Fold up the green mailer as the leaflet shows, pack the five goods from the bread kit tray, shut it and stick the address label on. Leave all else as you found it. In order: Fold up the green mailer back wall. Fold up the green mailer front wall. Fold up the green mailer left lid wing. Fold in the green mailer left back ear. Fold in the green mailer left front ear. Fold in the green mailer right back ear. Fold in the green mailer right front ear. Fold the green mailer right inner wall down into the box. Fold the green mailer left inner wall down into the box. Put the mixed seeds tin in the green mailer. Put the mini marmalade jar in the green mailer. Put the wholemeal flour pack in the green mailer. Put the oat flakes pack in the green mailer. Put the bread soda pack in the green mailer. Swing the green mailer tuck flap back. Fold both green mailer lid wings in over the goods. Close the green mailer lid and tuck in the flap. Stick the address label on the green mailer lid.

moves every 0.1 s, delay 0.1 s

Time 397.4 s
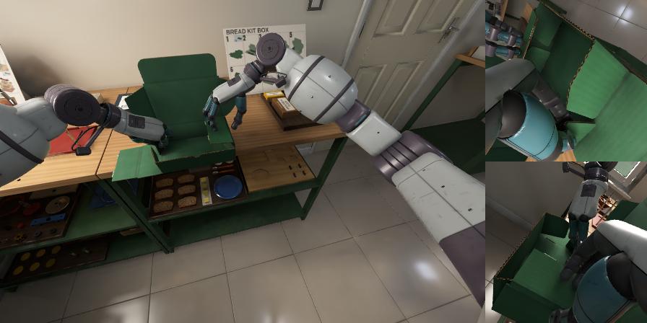C546 R483592383483598496404483476044t522525653i530590655m506590655e597582330 L424606375487585550402494484000t521451652i530434654m506433653e344561254

hold
R499504501
Ri500501501 L499506502
Ri500501500m500502500 L499508502
L499509502
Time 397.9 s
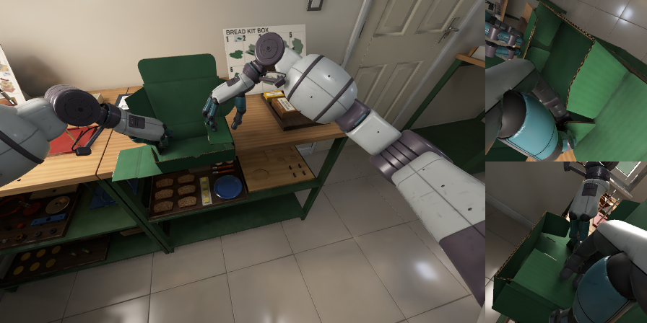C546 R483592383484599497404484476045t522526653i530591655m505591655e597581330 L424606376487585551401494484000t521451652i530434654m506433653e344561254

hold
Ri499500500 L499509502
Rm501500500 L499510502
hold
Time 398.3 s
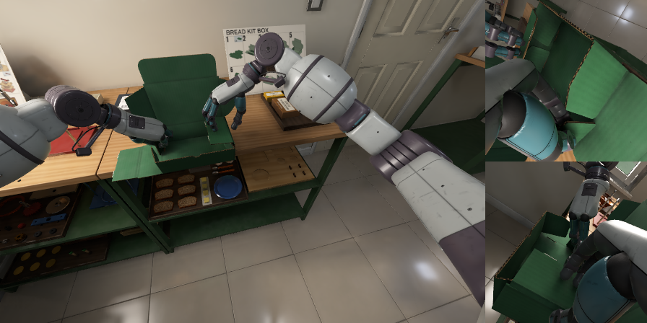C546 R483592383484599497404484476045t522526653i530591655m505591655e597581330 L424606376487585551402494484000t521451652i530434653m506433653e344561254

hold
Ri500499500m500499500
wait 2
Rm500499500
R500504501500502499500t500499500i500501500m500501500
R501504500500505498500
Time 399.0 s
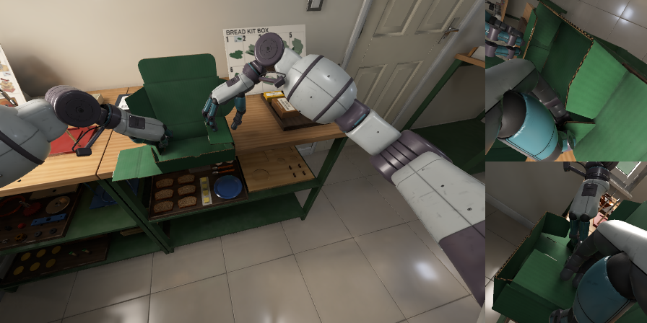C546 R483592383484599496404484476045t522526653i530591655m506591655e597581330 L424606376487585551402494484000t521451652i530434653m506433653e344561254

R501503499500509496500m499501500
R501503498501513494500t500497500i500504500m499504500
R500502496501515493500t500498500i500502500m499502500
R501502496500516493500t500495500i500506500m500505500
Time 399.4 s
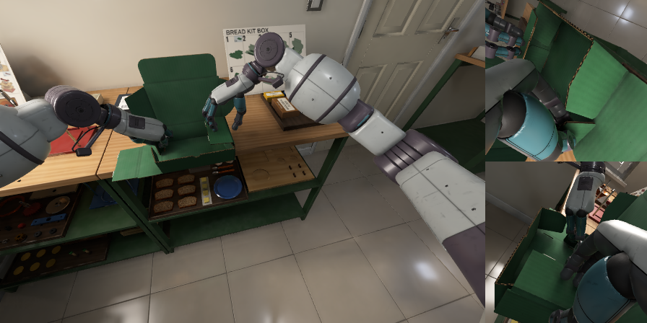C546 R483592382490599499401490489048t521524653i530592655m505593655e600580329 L424606376487585551402494484000t521451652i530434653m506433653e344561254

R500502495500517494500t500499500i500504500m500501500
R500502494500517496500t500496500i500508500m501504500e512493497
R499502493500517497500t500499500i500506500m501501500
R500502493500518498500t500495500i500510500m501505500
